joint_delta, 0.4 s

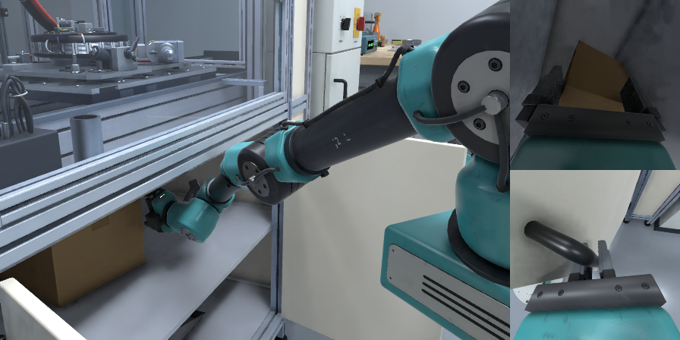R joints 35 58 118 -87 -37 -11, 552 -335 215, 43 69 -59, 85 -52 1, 14. L joints 8 108 15 22 -41 71, 926 310 159, 92 39 -3, 10 -29 -95, 94. Camera -223 601 607, 84 -45 -29, -47 -88 0

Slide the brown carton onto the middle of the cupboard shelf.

R496502496497503510486 L473527475697416385500
